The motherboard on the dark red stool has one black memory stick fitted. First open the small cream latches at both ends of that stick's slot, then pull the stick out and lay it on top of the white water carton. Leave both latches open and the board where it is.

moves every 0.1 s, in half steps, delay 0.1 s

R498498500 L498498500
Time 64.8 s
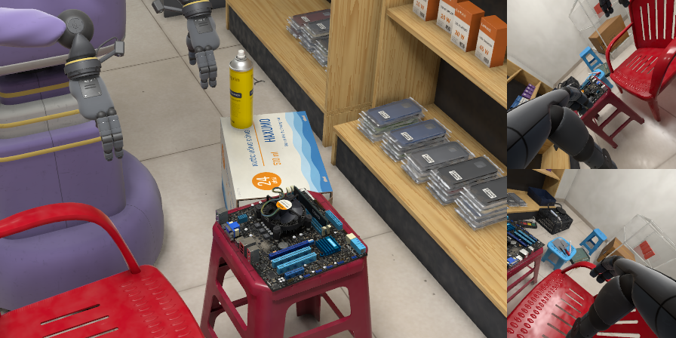C537 R432723569500600499538499407083t517489604i526592607m507592607e349665579 L471738653500600499463501593082t517511604i526408607m507408607e447696748

Lt509494502i500497499m500497499
Lt536472499i500489497m500489497
Lt551446486i500473488m500473488
Lt540427469i500472486m500472486
Lt503424459i500478486m500478486
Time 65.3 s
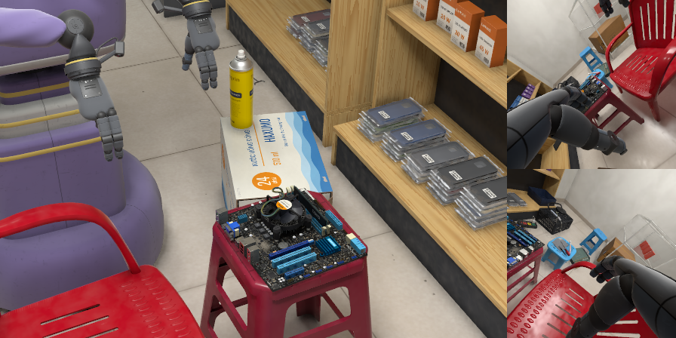C537 R432723568500600499538500407083t517489604i526592607m507592607e349665579 L471738653500600499463501593071t561477600i526391601m507391601e447696748

Lt484447469i500488490m500488490
Lt483475485i500492492m500492492
Lt490493497i500499499m500499499
Lt494498501i500520516m500520516
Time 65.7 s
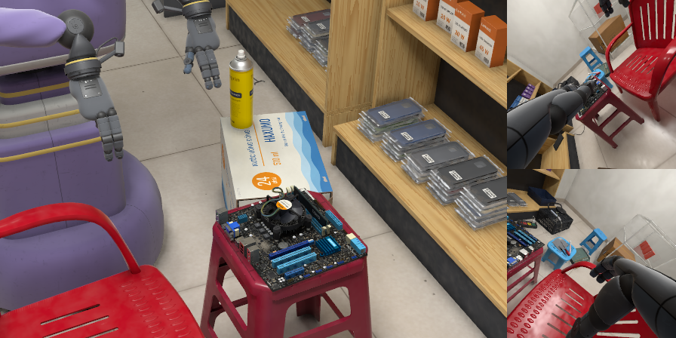C537 R432723568500600499538500407083t517489604i526592607m507592607e349665579 L471738653500600499463501593026t555415565i526373587m507373587e447696748

Lt496501503i500556526m500556526
Lt493502502i500571520m500571520
Lt492501501i500560505m500560505
Lt496501500
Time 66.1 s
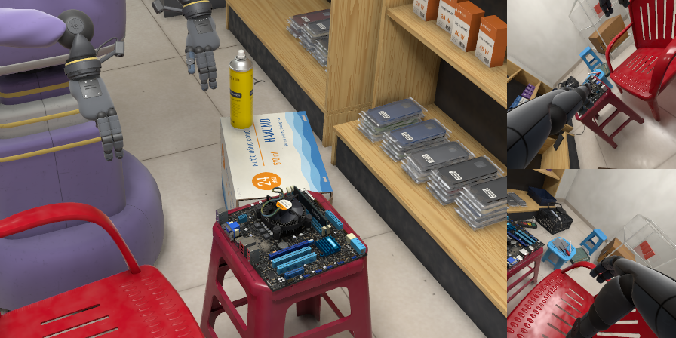C537 R432723568500600499538500407083t517489604i526592607m507592607e349665579 L471738653500600499463501593000t548415567i526431613m507431613e447696748

Lt498500499
Li500509497m500509497
Li500508498m500508498
L509494494500496498500t499500500i500506498m500506498
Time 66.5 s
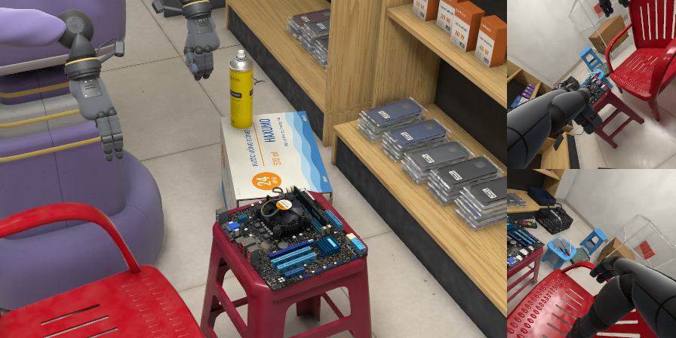C537 R432723568500600499538500407083t517489604i526592607m507592607e349665579 L471738653500600499463501593000t545415567i526455608m507455608e447696748

L523490483499490494500
L538488468496482493500
L552486455496476491500
L561484447496472489500
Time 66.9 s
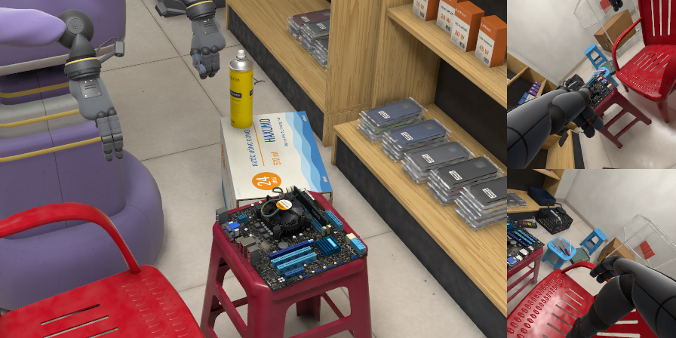C537 R432723568500600499538500407083t517489604i526592607m507592607e349665579 L477736648504600498454504589000t544415567i526459607m507459607e448703740

L566484444498470488500
L568484443498470488500
L568482443495470487500
L570482441495470487500
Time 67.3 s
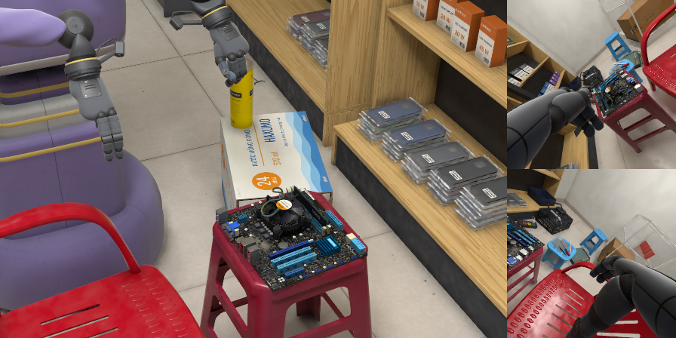C537 R432723568500600499538500407083t517489604i526592607m507592607e349665579 L492733635513599498436510576000t544415567i526459607m507459607e450713721

L568482441496470489500
L568482441496468489500
L568482443495470487500
R498496502 L563484446498472488500
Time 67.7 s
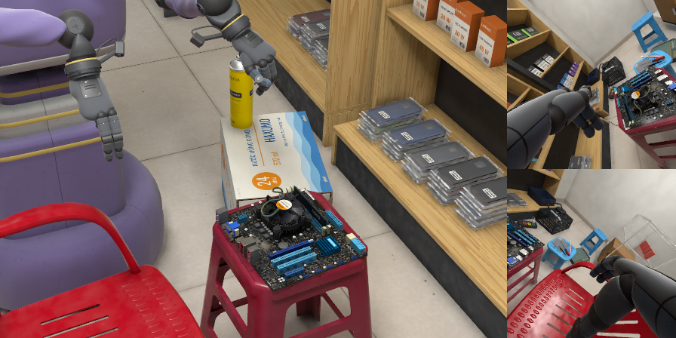C537 R432723568500600499538500407083t517489604i526592607m507592607e349665579 L508730622522598499421518559000t544415567i526459607m507459607e454716701

L552486455498476490500
L541488463496480491500
L533490473496486493500
L519492484499492496500
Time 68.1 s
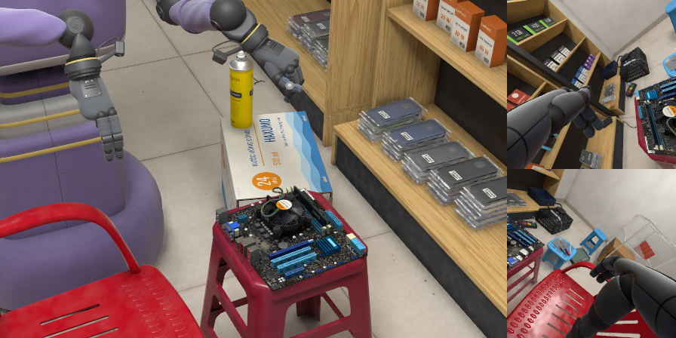C537 R432723569500600499538500407083t517489604i526592607m507592607e349665579 L519728612528596501414525545000t544415567i526459607m507459607e457716688

L507494494500496498500
L500496500
hold
hold
hold
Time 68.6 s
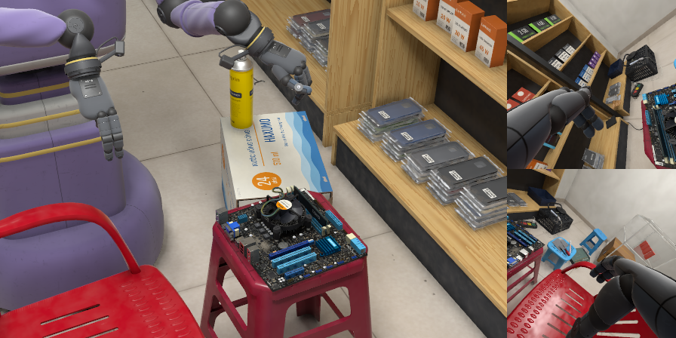C537 R432723569500600499538500407083t517489604i526592607m507592607e349665579 L521727611529596502413526542000t544415567i526459607m507459607e457715686

hold
L496494503
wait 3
R498502500 L498500502
R498512500e503506493 L498510502e494514491
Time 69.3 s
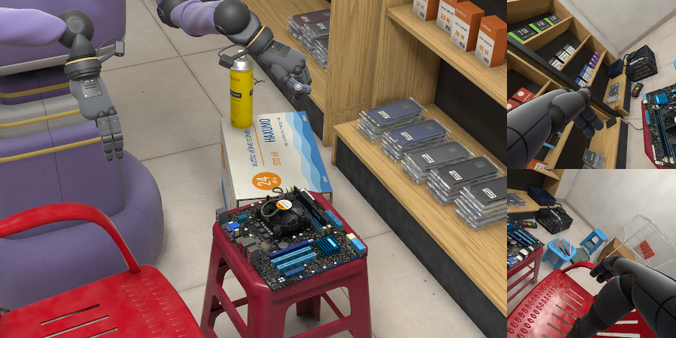C537 R432723569500600499538500407083t517489604i526592607m507592607e349665579 L521727611529596502413526542000t544415567i526459607m507459607e457715686

R498524500e505514487 L498524500e489532486
R498536500e507528482 L498536498e486544482
R498544500502500500500e507536482 L498544498500500500500e485548485
R498554500e509540484 L498552502e483548487
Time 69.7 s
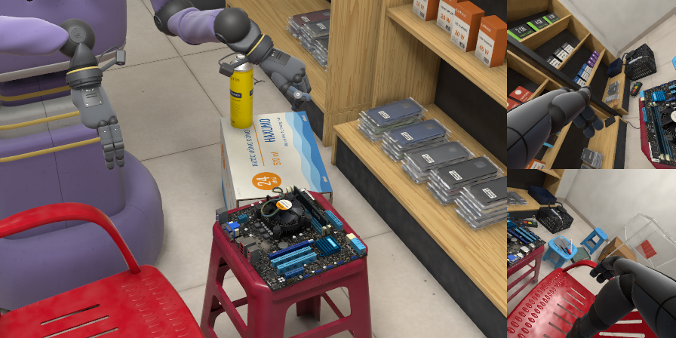C537 R432730568500600500538500408083t517489604i526592607m507592607e350671576 L521734611529596502413525542000t544415567i526459607m507459607e454724684

R498546500e509540484 L498546502502500500500e487546488
R498538502e507540482 L498538502e494544489
R498536500e507540482 L498534500e494544489
R498536500e507538482 L498534500e494544489
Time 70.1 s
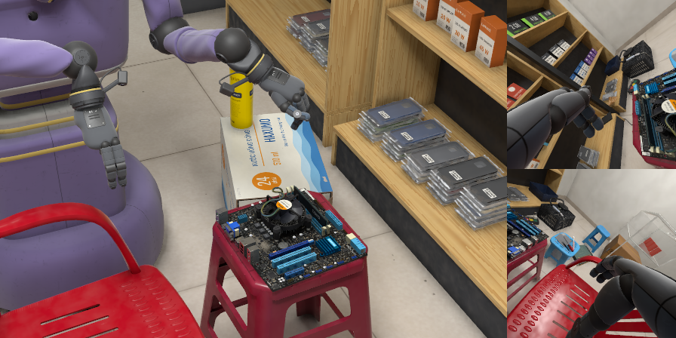C537 R432741569500600500538500408083t517489604i526592607m507592607e351679572 L521745611529596503413525542000t544415567i526459607m507459607e451734682

R498536500e507538482 L500534500e494544489
R498538502e507542482 L498538500e494544489
R498538502e507542482 L498538500e494544489
R498536500e509540482 L498536502e494544489
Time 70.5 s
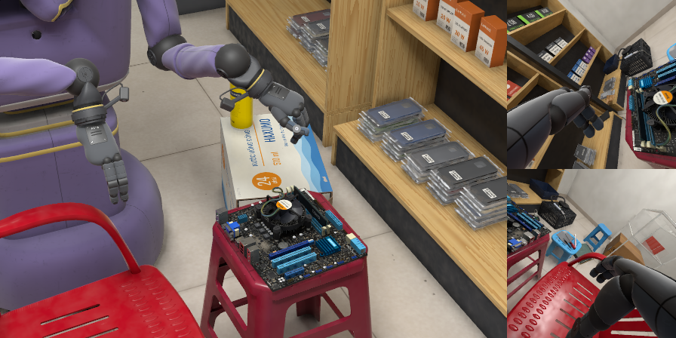C537 R432750569500600501538500408083t517489604i526592607m507592607e353688568 L521754611529596503413525542000t544415567i526459607m507459607e450744681

R498534500e508540480 L498534502e494544489
R498534502e508542480 L498534500e494544489
R498536500e509540482 L498536500e491544487
R498536500e511538482 L498534500e491544487
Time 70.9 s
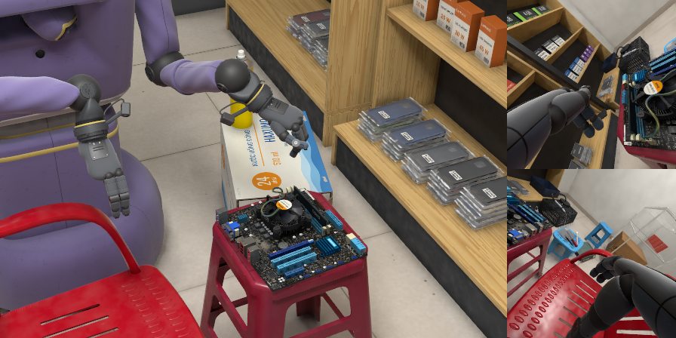C537 R432758569500600501538500408083t517489604i526592607m507592607e354696563 L521762611529596503413525542000t544415567i526459607m507459607e448753679

R498530502e511536482 L500530500e491542486
R498524502498500500500e511532482 L500524502498500498500e491542484
R498514502e509520484 L498514500e492534483
R498502502e506506491 L498502500e493516485
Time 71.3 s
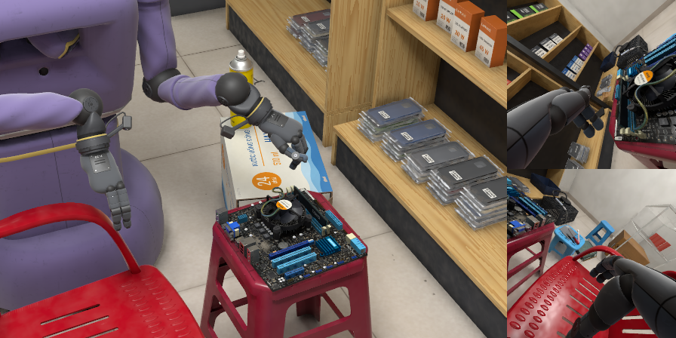C537 R432765568500600500538500408083t517489604i526592607m507592607e356703559 L521769611529596502413526542000t544415567i526459607m507459607e446762676

Re502498498
hold
hold
hold
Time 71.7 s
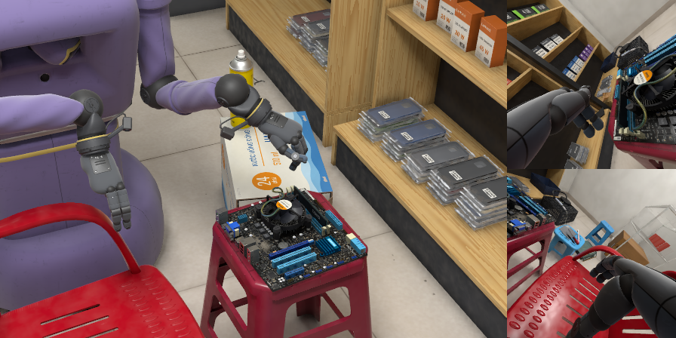C537 R432765569500600499538500407083t517489604i526592607m507592607e357702559 L521769611529596502413526542000t544415567i526459607m507459607e445763675

E447500
hold
hold
hold
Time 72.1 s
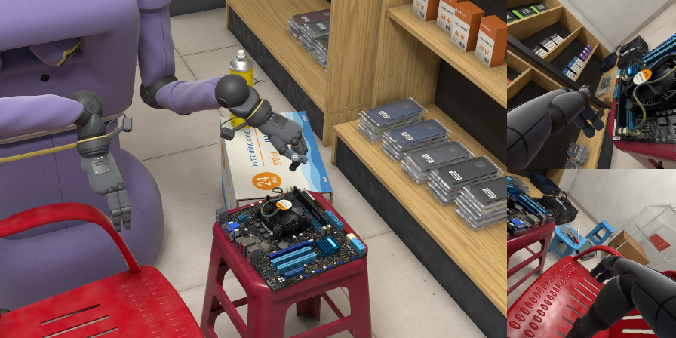C537 R432765569500600500538500408083t517489604i526592607m507592607e357702559 L521769611529596502413526542000t544415567i526459607m507459607e445763676

hold
hold
L498510496e512498508
L498524490500502500500e521498520
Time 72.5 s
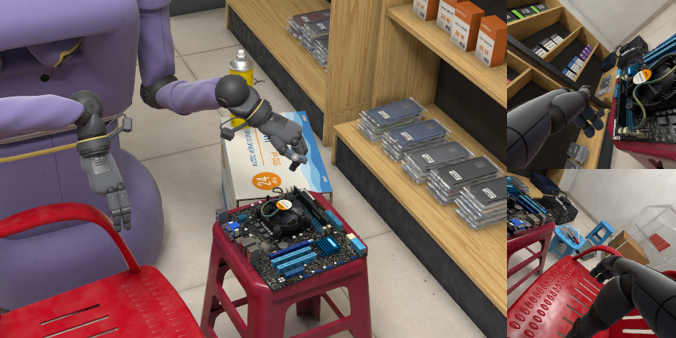C537 R432765569500600500538500407083t517489604i526592607m507592607e357702559 L521770611529596502413526542000t544415567i526459607m507459607e446762676

L497526493e521498520
L498520494e517498515
L499516498e513498512
L498516501e513498512
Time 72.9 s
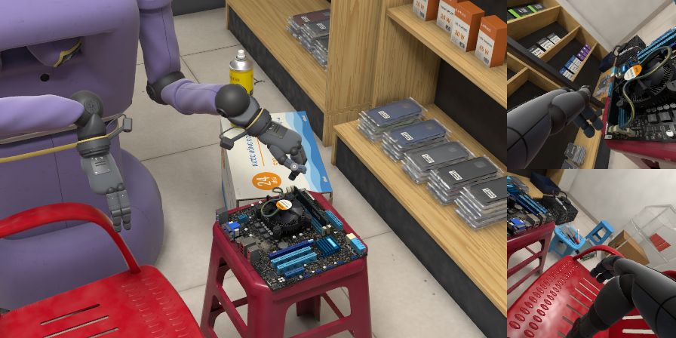C537 R432765569500600500538500407083t517489604i526592607m507592607e357702559 L521775609529596502413526543000t544415567i526459607m507459607e449762681

L498514501e513498512
L500514500e515498511
L499512503e515498511
L497512503e513498512
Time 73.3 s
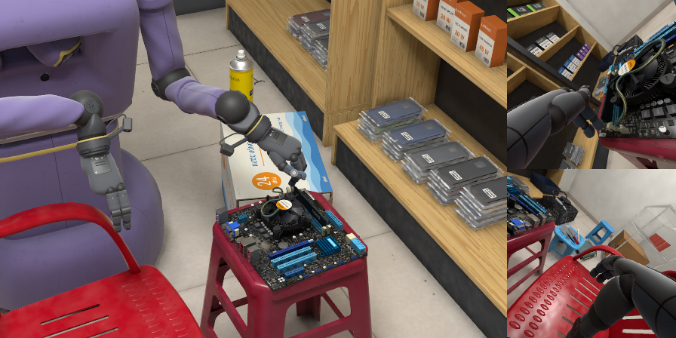C537 R432765569500600500538500407083t517489604i526592607m507592607e357702559 L521778609530595501414527543000t544415567i526460606m507460606e452761684

L496514506e512498513
L495516509e512496514
R500498500 L494518511i500499501e513496516
L494520511e511496517
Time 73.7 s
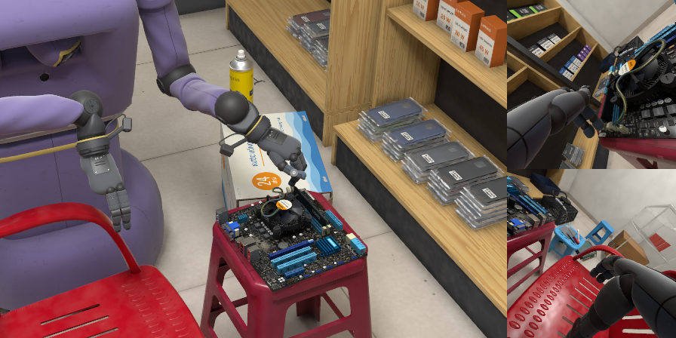C537 R432765569500600500538500407083t517489604i526592607m507592607e357702559 L520778609530595500414528542000t544415567i526460606m507460606e455761687

L493520509
L493518505
L496512500
L496510500i500495503
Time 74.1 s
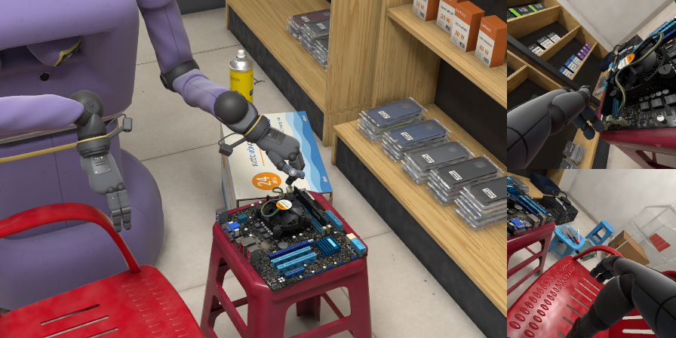C537 R432765569500600500538500408083t517489604i526592607m507592607e357702559 L520780611530595501414527543000t544415567i526463605m507463605e456760689

L494500502
L494488502i500494504
L500470500i500494503
L507456491i500497502
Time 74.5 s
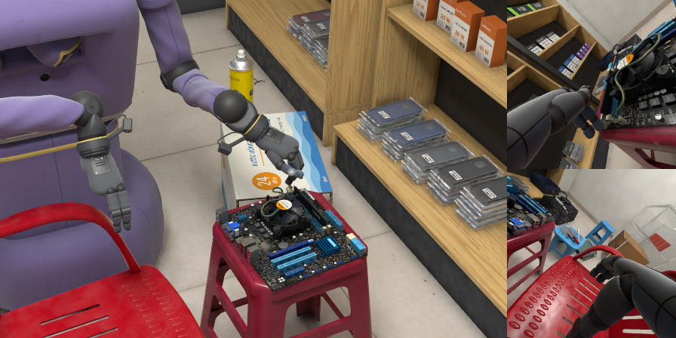C537 R432765568500600500538500407083t517489604i526592607m507592607e357702559 L519779611529596502413526543000t544415567i526459607m507459607e456760689

L521458466i500501500
L534468441
L542480427
R498498501 L543490420
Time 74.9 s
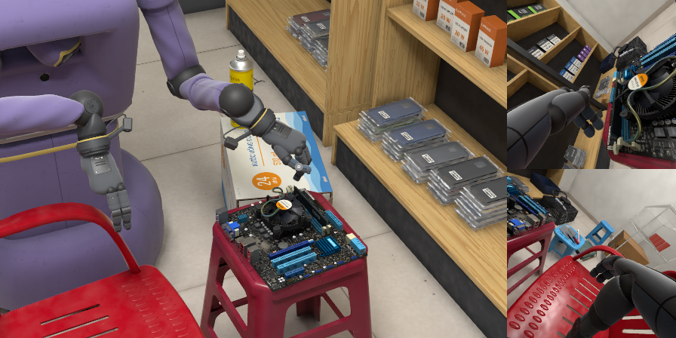C537 R432765569500600500538500407083t517489604i526592607m507592607e357702559 L525771602529596502413526543000t544415567i526459607m507459607e464760676

L544494417
L542496423498500501500
L535498432e532476435
L526502442
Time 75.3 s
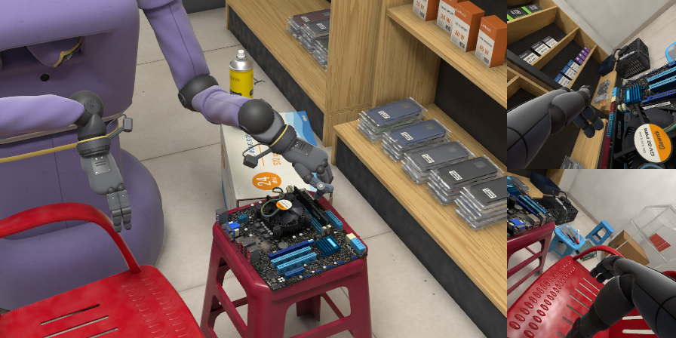C537 R432765569500600500538500408083t517489604i526592607m507592607e357702559 L535771585529596502413525543000t544415567i526459607m507459607e471755659

L517506456
L509508468
L502504484
hold
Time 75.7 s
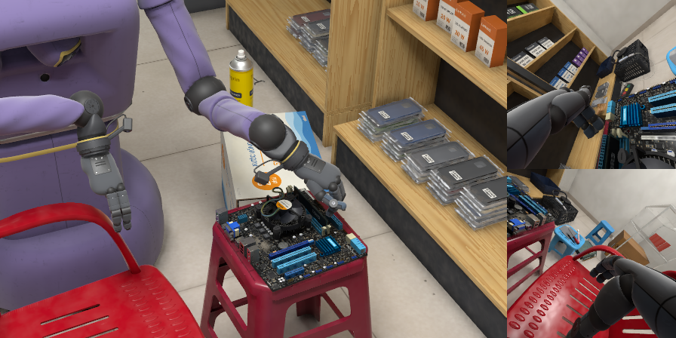C537 R432765569500600500538500407083t517489604i526592607m507592607e357702559 L538773576529596502413525543000t544415567i526459607m507459607e473753653

hold
hold
L499506503
L499512503
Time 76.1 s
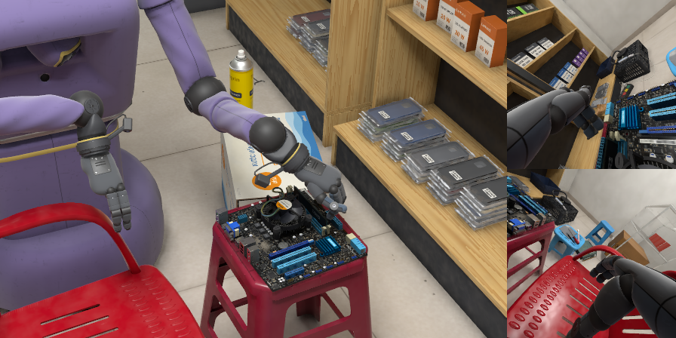C537 R432765569500600500538500407083t517489604i526592607m507592607e357702559 L538773575529596501413526543000t544415567i526459607m507459607e473753653

L498516501
L498514501
L498514501
L498514501
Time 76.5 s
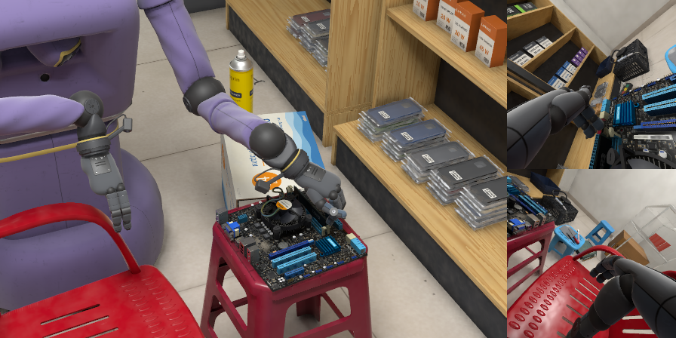C537 R432765569500600500538500407083t517489604i526592607m507592607e357702559 L538777575529596501413526543000t544415567i526459607m507459607e472753653

L498512501
L498510501
L500512500
L499514498
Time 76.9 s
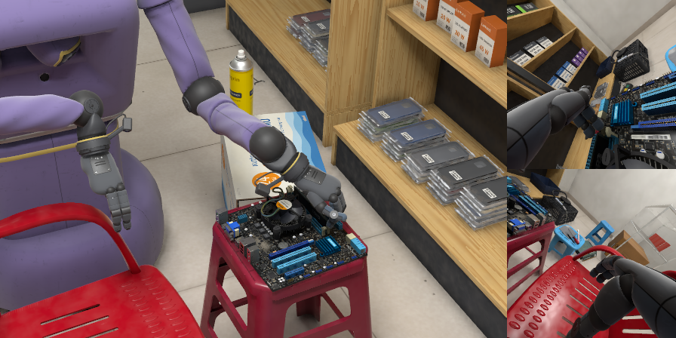C537 R432765569500600500538500407083t517489604i526592607m507592607e357702559 L538778575530596500414527543000t544415567i526459607m507459607e472753653

L501514497
L502512499i500501499
L500510500i500502499
L498506501
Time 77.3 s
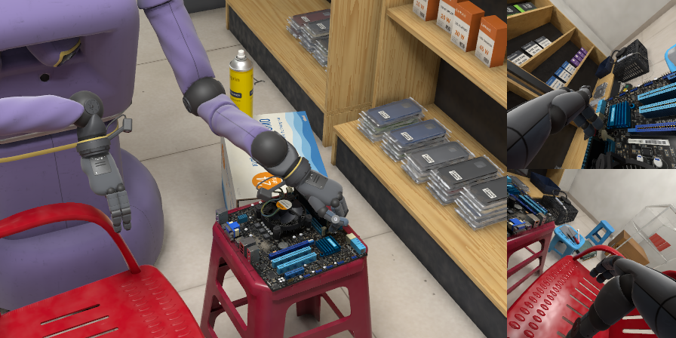C537 R432765569500600500538500407083t517489604i526592607m507592607e357702559 L539780573529596501414526543000t544415567i526458607m507458607e472752652

Li500503499
L498504501
L498494501
L498480501
